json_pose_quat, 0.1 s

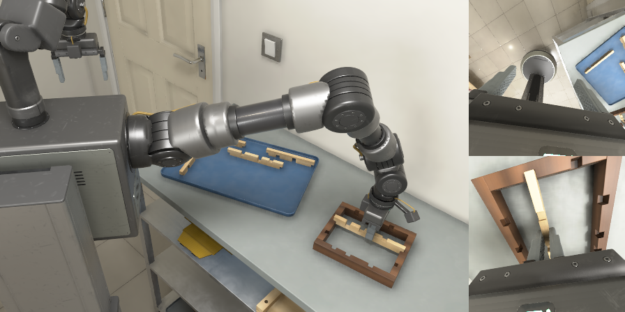R 32 -779 41, 1 1 -100, -74 67 0, 11. L 457 -22 340, 0 0 -100, 0 -100 0, 110. Base. Camera -700 -297 938, 77 -11 -62, -13 -99 1
{"right": {"position": [0.032, -0.779, 0.041], "rotation": [0.006, -0.407, 0.913, 0.001], "gripper": 0.011}, "left": {"position": [0.457, -0.022, 0.340], "rotation": [0.001, -1.000, 0.000, 0.000], "gripper": 0.110}, "base": [0.000, 0.000, 0.000]}

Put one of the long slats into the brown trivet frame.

{"right": {"position": [0.032, -0.780, 0.038], "rotation": [0.004, -0.407, 0.914, 0.000], "gripper": 0.000}, "base": [0.000, 0.000, 0.001]}
